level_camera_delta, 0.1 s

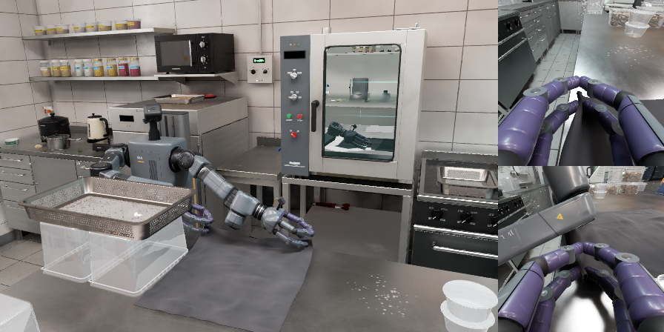R -182 648 1456, 85 29 -44, -46 0 -89, 0, tips 22 -3 176, 22 9 177, -22 13 176, -22 -5 176. L 189 652 1325, 85 41 -33, -36 -1 -93, 0, tips 22 4 176, 22 -8 177, -22 -8 177, -22 10 177. Camera 705, -1 27 96, 100 3 0

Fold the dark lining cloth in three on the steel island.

R516499532500498501500t500530481i500457471m500457473r500541472 L514498527501500501500t500470481i500542471m500542472r500456472
